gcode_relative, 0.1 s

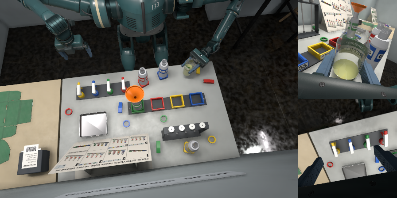R 287 -346 286, 0 0 -100, 0 100 0, 110. L 339 223 117, 52 -84 -15, -85 -53 0, 49. Base. Camera 826 -50 1021, -34 3 -94, 13 99 -1

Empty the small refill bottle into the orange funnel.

T2 G91 G1 X0.5 Y-1.1 Z11.9 A-0.4 B0.0 C0.0 S40.2
